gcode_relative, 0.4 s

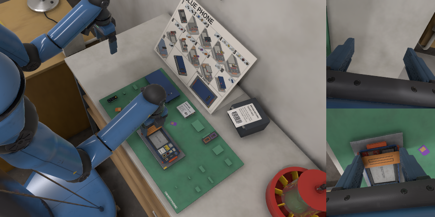R 459 -177 51, 0 0 -100, 100 -7 0, 68. L 520 216 132, 1 0 -100, 0 100 0, 94. Base. Camera 125 -563 1069, 35 36 -86, 78 -63 6

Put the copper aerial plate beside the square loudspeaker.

T1 G91 G1 X-2.5 Y4.1 Z-1.1 A0.0 B0.0 C0.0 S61.5
